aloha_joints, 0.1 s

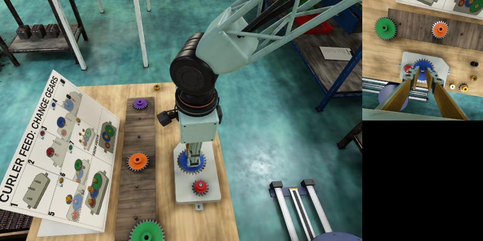R joints 26 42 98 0 40 -28, 758 -347 119, 0 0 -100, 4 -100 0, 24. Torso joints 155. Base. Camera 808 -12 719, -3 -62 -78, -100 6 -1
[0.445, 0.730, 1.709, 0.000, 0.700, -0.487, 0.14, 0.155, 0.000, 0.000, 0.000]

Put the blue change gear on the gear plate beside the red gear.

[0.445, 0.736, 1.710, 0.000, 0.693, -0.487, 0.09, 0.155, 0.000, 0.000, 0.000]
